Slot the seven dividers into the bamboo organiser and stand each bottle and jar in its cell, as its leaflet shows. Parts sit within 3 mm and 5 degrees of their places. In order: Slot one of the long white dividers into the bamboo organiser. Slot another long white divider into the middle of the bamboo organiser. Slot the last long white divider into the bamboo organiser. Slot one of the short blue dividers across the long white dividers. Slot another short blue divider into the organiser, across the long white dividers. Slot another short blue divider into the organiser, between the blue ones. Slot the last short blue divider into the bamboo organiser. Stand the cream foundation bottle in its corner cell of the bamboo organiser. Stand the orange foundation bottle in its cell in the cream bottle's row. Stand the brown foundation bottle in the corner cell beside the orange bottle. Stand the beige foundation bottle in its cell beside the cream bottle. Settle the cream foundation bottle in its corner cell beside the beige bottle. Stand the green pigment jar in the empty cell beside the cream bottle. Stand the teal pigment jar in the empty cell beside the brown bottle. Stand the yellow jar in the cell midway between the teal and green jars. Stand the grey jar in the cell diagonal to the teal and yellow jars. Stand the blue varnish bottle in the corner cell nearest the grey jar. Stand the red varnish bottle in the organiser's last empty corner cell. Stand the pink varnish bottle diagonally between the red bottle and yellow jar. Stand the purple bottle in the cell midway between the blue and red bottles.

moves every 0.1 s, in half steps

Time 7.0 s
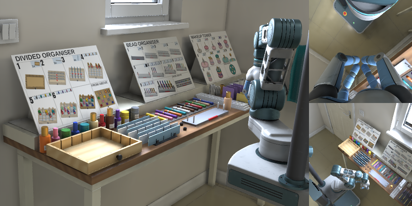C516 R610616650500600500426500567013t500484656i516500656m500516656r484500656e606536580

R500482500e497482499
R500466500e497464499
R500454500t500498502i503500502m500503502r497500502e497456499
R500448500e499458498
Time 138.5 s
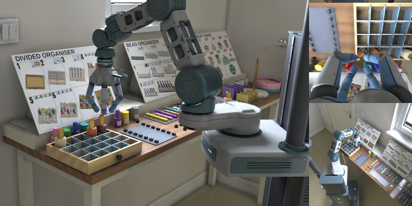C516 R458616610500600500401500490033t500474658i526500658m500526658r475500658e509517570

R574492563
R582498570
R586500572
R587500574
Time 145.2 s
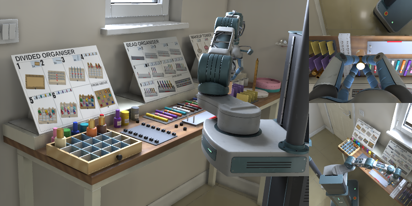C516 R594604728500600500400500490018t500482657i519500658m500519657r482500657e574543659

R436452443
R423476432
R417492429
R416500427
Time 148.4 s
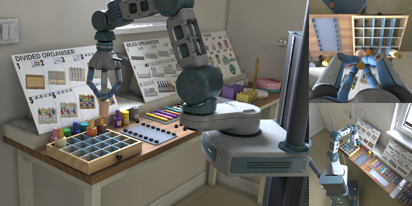C516 R455600601501600500400501490018t500482657i519500658m500519657r482500657e514514563

R416500427
R419500428t500510495i480500489
R424500434
R434500444
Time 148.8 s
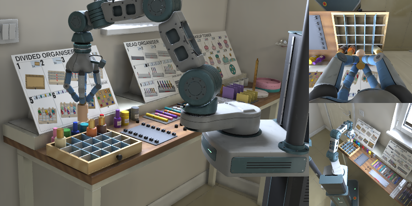C516 R439601585501600500401501490018t500482657i519500658m500519657r482500657e505518560

R447500456
R466498470
R480498483
R492498493
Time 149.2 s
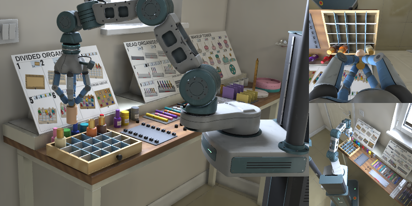C516 R432600579500600500401500490018t500482657i519500658m500519657r482500657e500520558

R496500497
hold
hold
hold
R501512502
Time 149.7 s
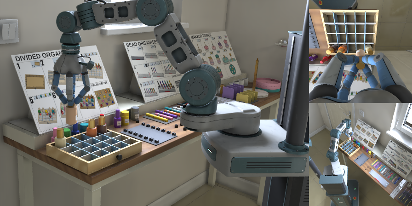C516 R432601579500600500401500490018t500482657i519500658m500519657r482500657e499521558

R500528500
R500552500
R500568500
R500572500
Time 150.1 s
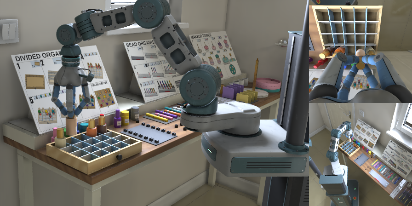C516 R432613579500600500401500490018t500482657i519500658m500519657r482500657e497523559

R499566498
R502558499
R500550500
R500536500e490518498
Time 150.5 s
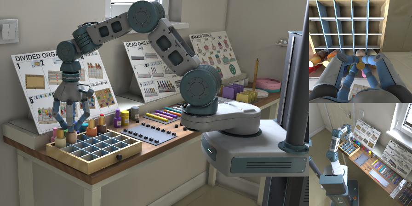C516 R432625579500600500401500490018t500482657i519500658m500519657r482500657e493526560

R500522500
hold
R500504500
hold
hold
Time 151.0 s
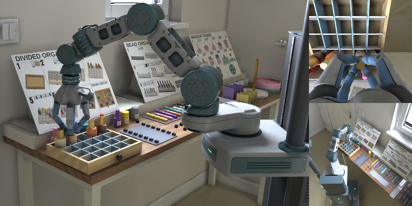C516 R432626579500600500401500490018t500482657i518500658m500519657r482500657e493528559

Rt500507497i485501492m500487493r514501493
Rt500502499i495500498m500495498r505500498
Rt500499500i501500500m500501500r499500500
Rt500497500i503500500m500503500r497500500
Rt500495500i505500500m500505500r495500500
Rt500494500i506500500m500506500r494500500
Rt500496500i505500500m500504500
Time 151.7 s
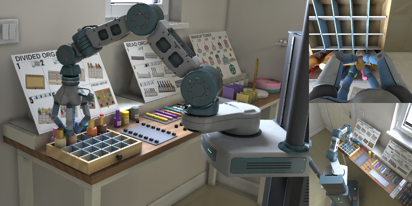C516 R432627579500600500401500490028t500477657i523500658m500524657r477500658e492528559

Ri502500500r498500500
R500498500
R500490500
R500478500
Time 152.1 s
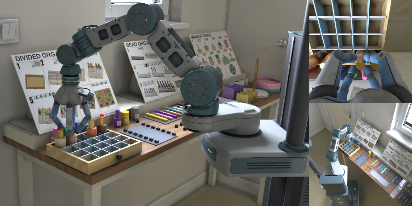C516 R432626579500600500401500490032t500475657i526500658m500526657r474500658e493528559

R500460500
R495448496
R486452482
R474468468
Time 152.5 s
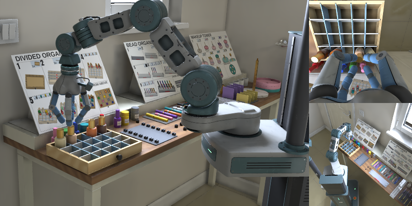C516 R431617578500600500401500490032t500475657i526500658m500526657r474500658e495525558

R469488462
R470500464
R478508475
R488510486
